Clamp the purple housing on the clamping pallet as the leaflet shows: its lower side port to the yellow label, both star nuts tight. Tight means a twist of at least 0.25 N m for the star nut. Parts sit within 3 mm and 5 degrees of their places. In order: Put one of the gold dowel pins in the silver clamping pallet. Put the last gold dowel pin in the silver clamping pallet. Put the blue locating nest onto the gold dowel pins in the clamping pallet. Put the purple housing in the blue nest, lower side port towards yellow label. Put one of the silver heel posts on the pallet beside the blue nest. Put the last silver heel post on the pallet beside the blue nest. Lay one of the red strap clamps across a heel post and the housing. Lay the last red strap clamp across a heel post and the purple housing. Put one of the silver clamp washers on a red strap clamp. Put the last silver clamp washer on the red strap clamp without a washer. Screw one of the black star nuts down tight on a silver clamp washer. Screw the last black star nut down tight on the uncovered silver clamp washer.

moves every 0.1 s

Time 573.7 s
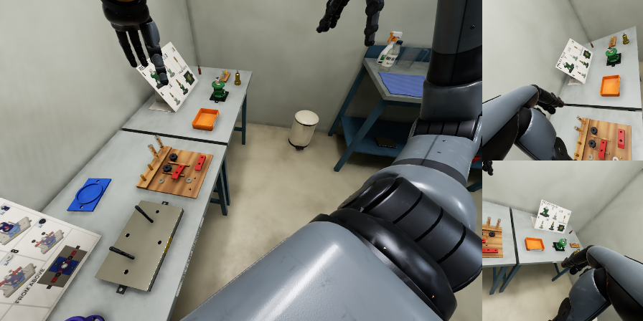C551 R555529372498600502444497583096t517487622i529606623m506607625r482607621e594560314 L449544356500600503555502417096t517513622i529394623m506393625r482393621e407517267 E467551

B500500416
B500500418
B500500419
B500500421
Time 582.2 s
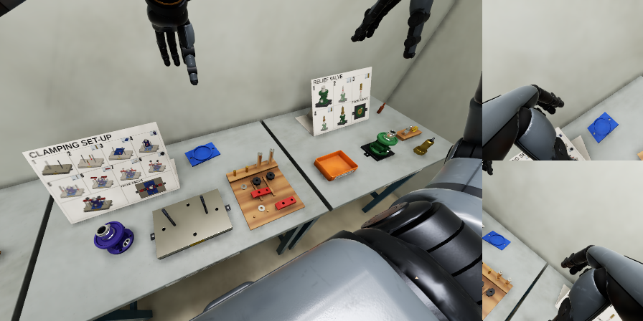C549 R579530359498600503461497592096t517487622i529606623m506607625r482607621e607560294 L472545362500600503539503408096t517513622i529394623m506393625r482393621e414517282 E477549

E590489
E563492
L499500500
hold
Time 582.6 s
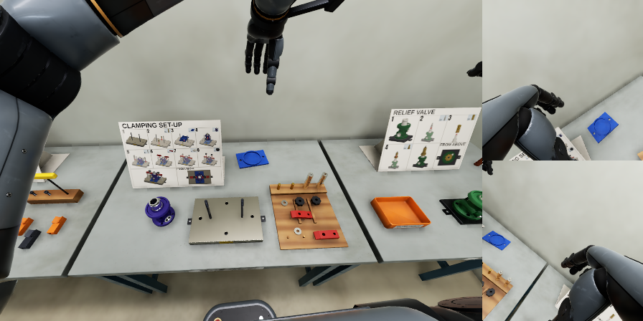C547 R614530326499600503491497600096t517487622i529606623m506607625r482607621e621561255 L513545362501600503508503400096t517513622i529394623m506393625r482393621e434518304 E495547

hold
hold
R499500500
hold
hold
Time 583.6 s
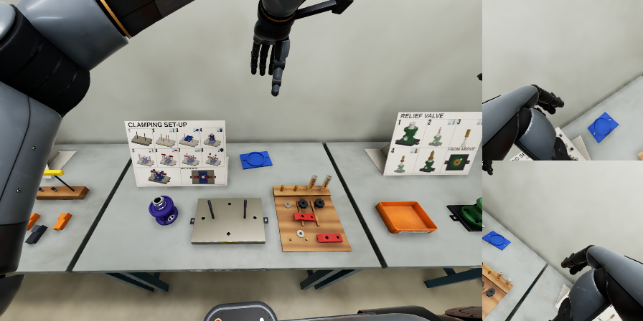C547 R615530324499600503493497600096t517487622i529606623m506607625r486565614e621561253 L515545362501600503507503400096t517513622i529394623m506393625r482393621e435518305 E496547

Rr501475453
hold
Rr500500491
Rr500500498
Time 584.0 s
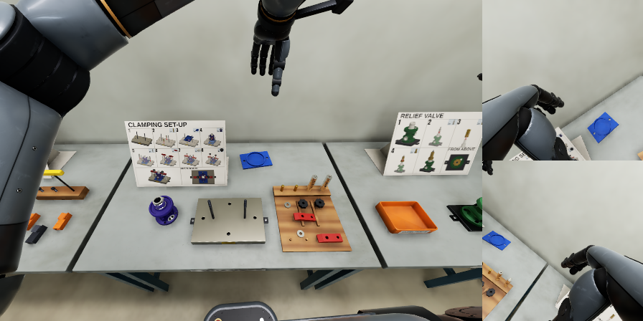C547 R615530324499600503493497600096t517487622i529606623m506607625r487540568e622561253 L515545362501600503507503400096t517513622i529394623m506393625r482393621e435518305 E496547

Rr500500499 L501500499500500499500
L503502498499500497500
L506504497497499492500
L510506495495499487500e493507502
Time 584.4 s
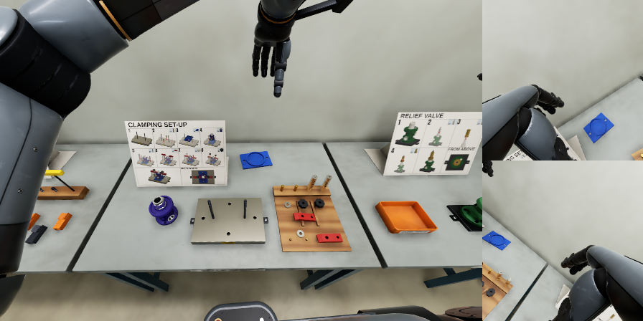C547 R615530324499600503493497600096t517487622i529606623m506607625r487540567e621561253 L517546361507600501508500400096t517513622i529394623m506393625r482393621e434519306 E496547

L514507492493498482500e489509502
L517507489490496477500e487513503
L519504486487495473500e484517503
L521499484483493468500e482521503
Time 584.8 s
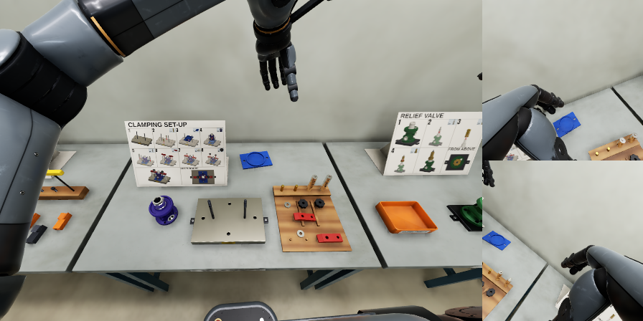C547 R615530324499600503493497600096t517487622i529606623m506607625r487540567e621561253 L526548356539591487510482402096t517513622i529394623m506393625r482393621e429524307 E496547

L520493483479490464500e479523502
L517486484474487461500e478525501
L512476486469485458500e476528499
L504468490463483456500e473531496
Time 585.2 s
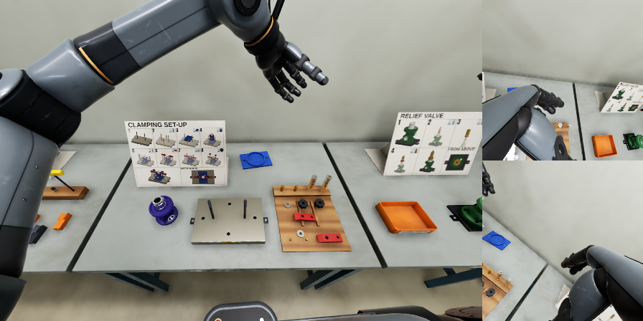C547 R615530324499600503493497600096t517487622i529606623m506607625r487540567e621561253 L535540349585545473505442419096t517513622i529394623m506393625r482393621e419535307 E496547

L494462497457481455500e471534493
L482459507452480454500e470534490
L468460518447480454500e470535486
L454464528442480453500e470534483
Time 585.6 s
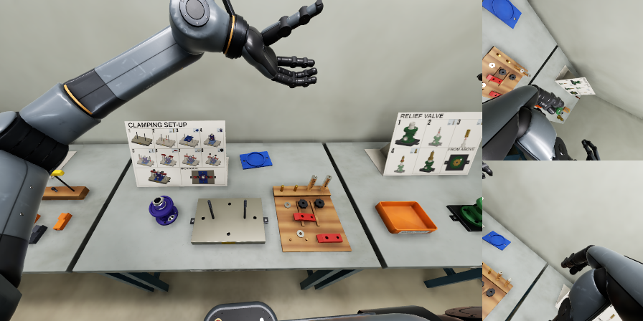C547 R615531324499600503493497600096t517487622i529606623m506607625r487540567e621561253 L528520353595468498468409474096t517513622i529394623m506393625r482393621e406549303 E496547

L442472536437481452500e470534479
R500499500 L432483540436483451500e472534476
L425495540435485450500e474531474
L423506536437488449500e476528472
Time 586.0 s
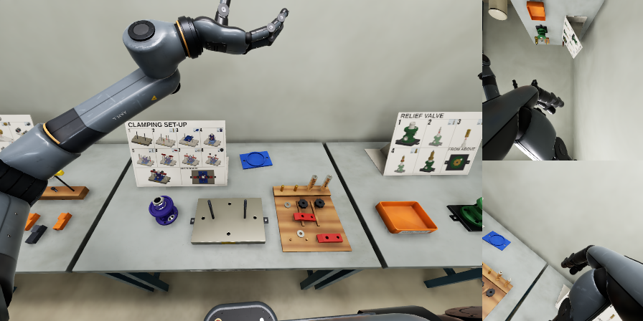C547 R616530324499600503493497600096t517487622i529606623m506607625r487540567e622560253 L497512373549447569414460530096t517513622i529394623m506393625r482393621e394562293 E496547

L424514529440490449500
L429521521442491450500
R500500499 L438525512445493451500
L448528502450494454500
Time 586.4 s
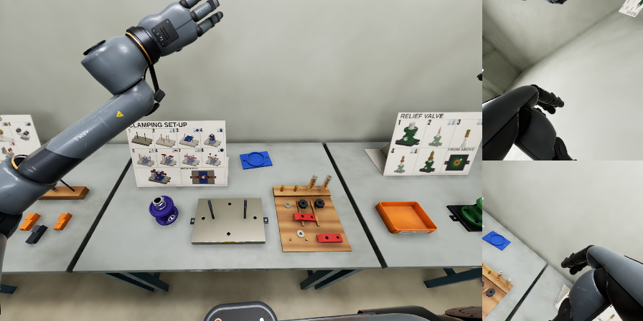C547 R616530324499600503493497600096t517487622i529606623m506607625r487540567e622561253 L466524384517505598416553512096t517513622i529394623m506393625r482393621e385570280 E496547

L456530493453494457500
L463533486455493461500e487509474
L468536481457492466500e488508474
L472540478460491472500e488504474
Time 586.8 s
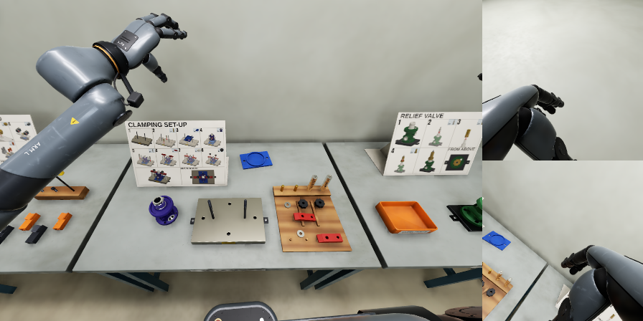C547 R615530324499600503493497600096t517487622i529606623m506607625r487540567e622561253 L450540377528556578461581456096t517513622i529394623m506393625r482393621e378574269 E496547

L471544475462490480500e488500473
L467548473464489489500e488497472
L464550471468489497500e488492471
R500500500 L461548471472491505500e489489473
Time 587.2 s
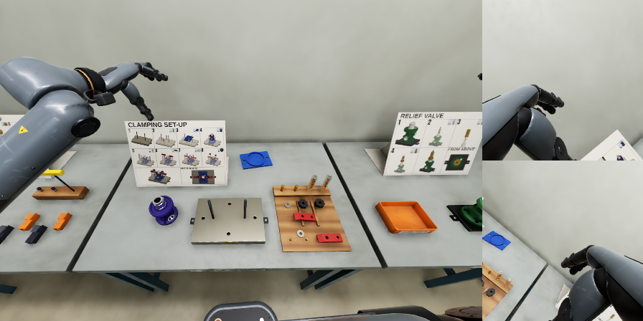C547 R615530324499600503493497600096t517487622i529606623m506607625r487540567e622561253 L436562364531584545486551415096t517513622i529394623m506393625r482393621e373574256 E496547

L460544471475494511500e491488478
L461538473479496513500e492487480
L464532475482498514500e494487484
L469524477485500513500e496488489
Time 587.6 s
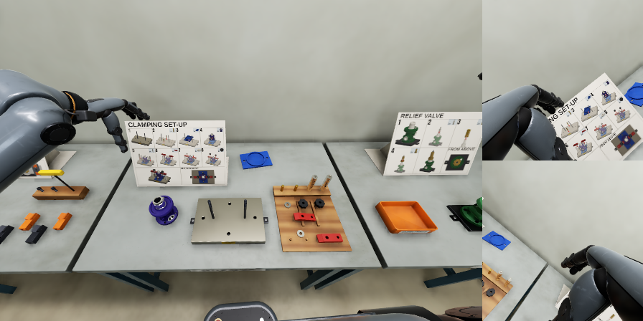C547 R616530324499600503493497600096t517487622i529606623m506607625r487540567e622561253 L419579351513598517487518403096t517513622i529394623m506393625r482393621e370569247 E496547

L476518481488501510500
R500500500 L483512486491501507500
L489506492494500505500
hold
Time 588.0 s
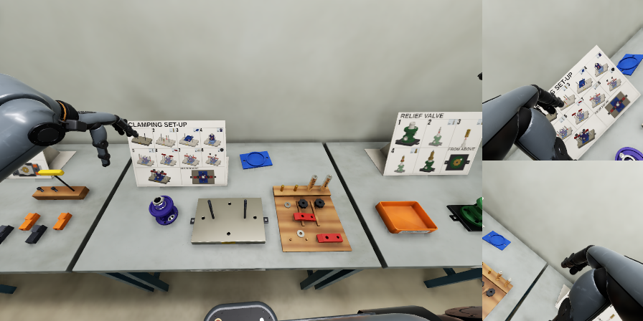C547 R616530324499600503493497600096t517487622i529606623m506607625r487540567e622561253 L410585344502600503485503401096t517513622i529394623m506393625r482393621e368565243 E496547

hold
L500500500
hold
R499500500t500502501i500499501m500498500
R494504503t500507502i499493501m500493500e501499495
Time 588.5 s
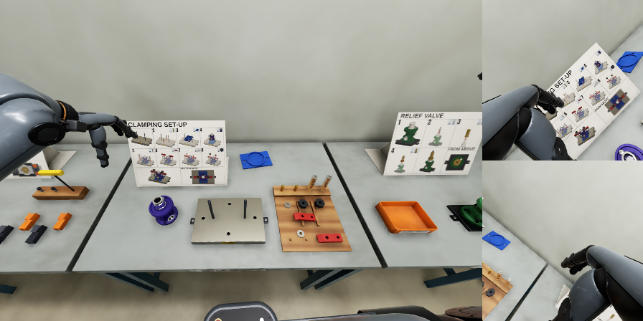C547 R615530324499600503493497600096t517487622i529606624m506607625r487540567e622561253 L410585344502600502485502401096t517513622i529394623m506393625r482393621e368565243 E496547

R487509507t500511502i499489501m500488500e502498489
R478515511500499500500t500510501i499486501m500488500e503495483
R469522516t500512500i499488500m500488500e503492481
R464527519500498500500t500510500i499489500m500488500e502496487
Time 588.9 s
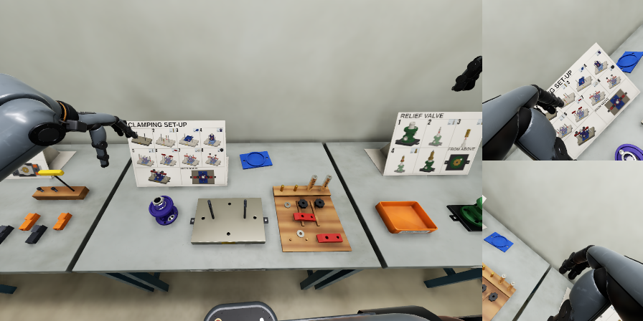C547 R606537329500600503492497600074t517500624i527590625m506592625r487540567e623558247 L410585344502600502485502401096t517513622i529394623m506393625r482393621e368565243 E496547

R461530520t500510500i499489500m500488500e501500494
R461532520501498501500t500512500i499489500m500488500e500500498
R461534520501497501500t500510500i499489500m500488500e500500500
R462535519501497500500t500510500i500495500m500490500e499503507
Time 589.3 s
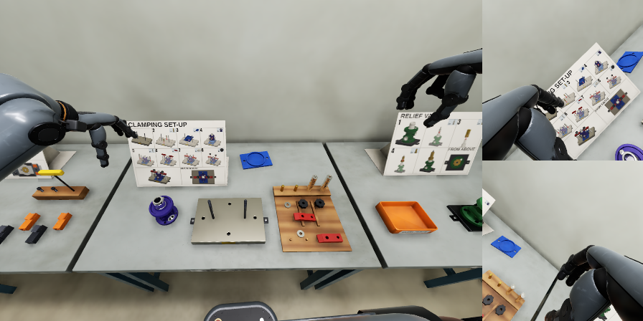C547 R589551338500600503488497599046t517514624i526576625m506577625r487540567e623557246 L410585344502600502485502401096t517513622i529394623m506393625r482393621e368565243 E496547

R463536518501496500500t500509500i499494500m500495500e499500508
R463537519501496501500t500501499e499491507
R463538519500496501500t501513497i499490498m500492498r500500498
R466540518501495501500t500502500i500499500m500499500r500499500 L501500500
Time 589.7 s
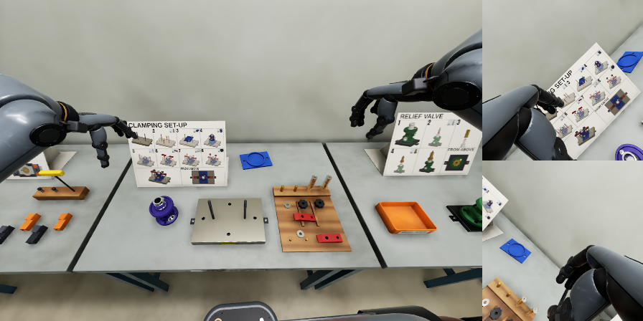C547 R573568346500600502483498598032t517522623i526569625m506570624r487540566e623553249 L410586344502600502485502401096t517513622i529394623m506393625r482393621e368565243 E496547

R468542517501495501500t500510499i500495499m500495499r500500499 L500500500
R471543516501495501500t499497501i500504501m500503501r500500501e496489517 L500499500
R473544516501495500500e496519525
R473546516501495501500
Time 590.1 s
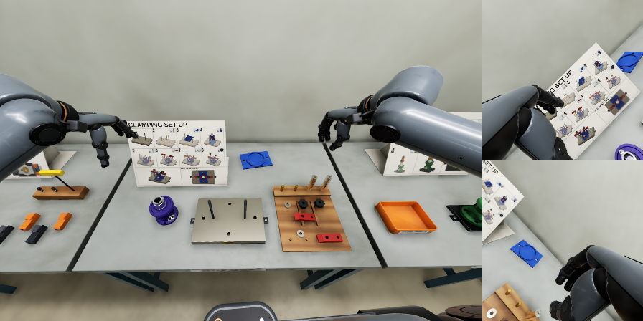C547 R560587353500600502475498597028t517525623i526569625m506569624r487540566e621551257 L410585344502600502485502401096t517513622i529394623m506393625r482393621e368565244 E496547

R473547515501495501500
R475549512501496500500
R476550510502496500500
R479550510501497500500 L499500499
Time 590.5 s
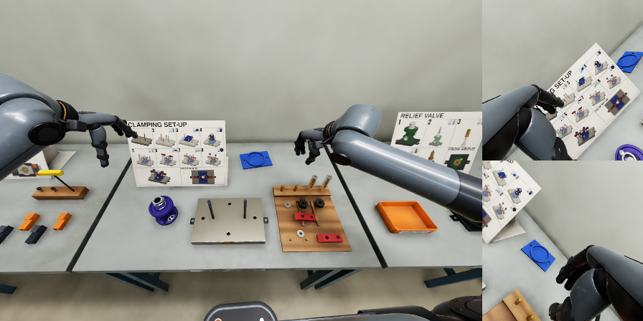C547 R549608359499600502469498595031t517523623i526571625m506571625r487540567e617568266 L410585344502600502485502401096t517513622i529394623m506393625r482393621e368565243 E496547

R482551510501497500500
R485552509501497500500
R488552508501498500500
R492549506
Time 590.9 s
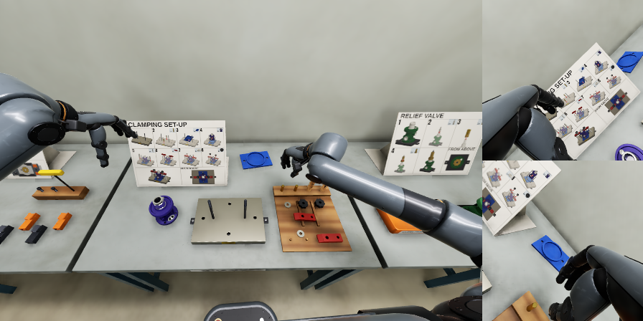C547 R542631363499600502466498594031t517523623i526571625m506571625r487540567e610582270 L410585344502600502485502401096t517513622i529394623m506393625r482393621e368565243 E496547

R496545503501499500500 L501500500
R499536501
R500525500501499500500
R500513500
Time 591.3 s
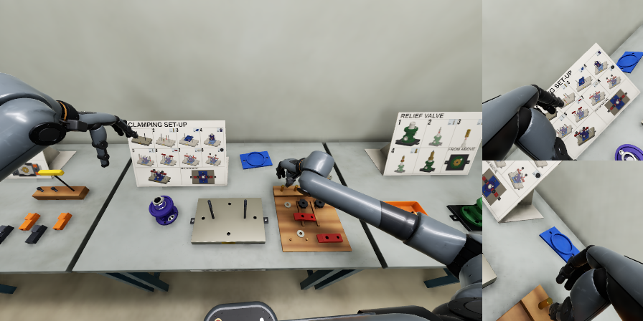C547 R541647364499600503464497593031t517523623i526571625m506571625r487540567e606590269 L410585344502600502485502401096t517513622i529394623m506393625r482393621e368565243 E496547

hold
hold
R499499500 L499500499
hold
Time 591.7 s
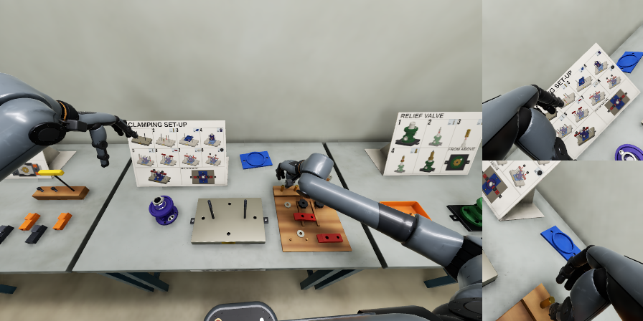C547 R541648364499600503464497593031t517523623i526571625m506571625r487540567e606590269 L410585344502600502485502401096t517513622i529394623m506393625r482393621e368565243 E496547

hold
R500500500
R500503500
R500510501
R500517501
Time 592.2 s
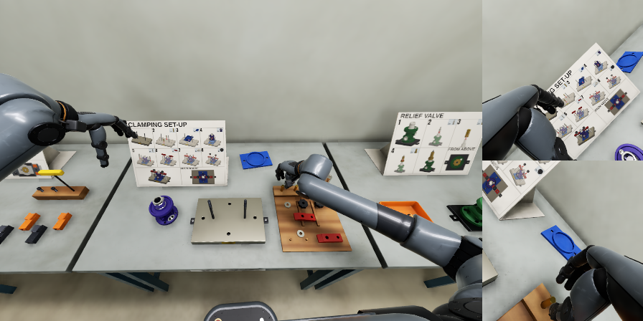C547 R541649364499600503464497593031t517523623i526571625m506571625r487540567e605591269 L410585344502600502485502401096t517513622i529394623m506393625r482393621e368565243 E496547

R500521501
R501520500
R500515500
R500509499
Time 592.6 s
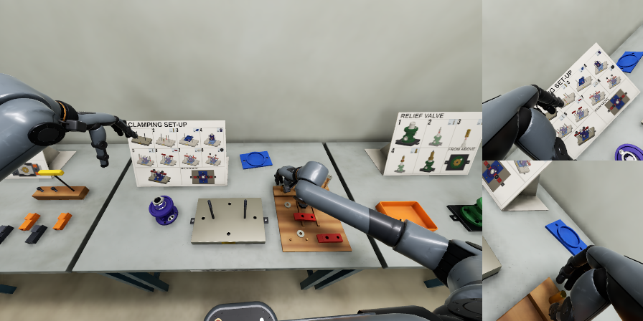C547 R541658364499600503464497593031t517523623i526571625m506571625r487540567e603595268 L410585344502600502485502401096t517513622i529394623m506393625r482393621e368565243 E496547

R500504499
hold
hold
Rt500505500i499495500m500495500
Ri499494500
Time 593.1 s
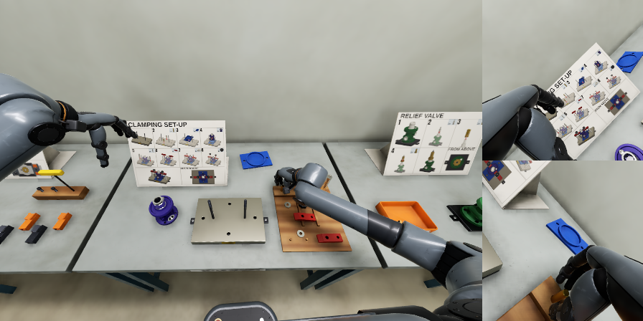C547 R541659364499600503464497593029t517524623i526570625m506570625r487540567e603595268 L410585344502600502485502401096t517513622i529394623m506393625r482393621e368565243 E496547

Rt500505500i499494500m500495500
Rt500504500i499494500m500495500
Rt500503500i499494500m500495500
Rt500504500i499493500m500495500
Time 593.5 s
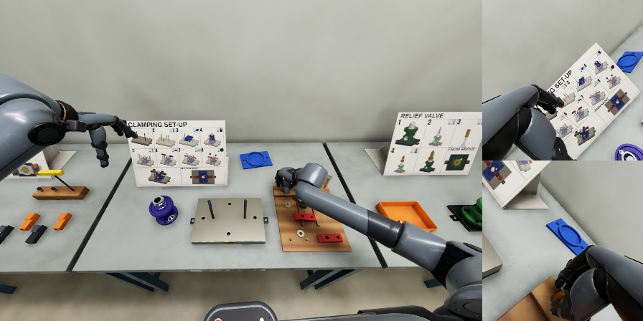C547 R541659364499600503464497593016t517530623i525562625m506563625r487540567e603595268 L410585344502600502485502401096t517513622i529394623m506393625r482393621e368565243 E496547

Rt500504500i499493499m500495500
Rt500504500i499493499m500495500
Rt500504500i499494500m500495500
Rt500504500m500494500
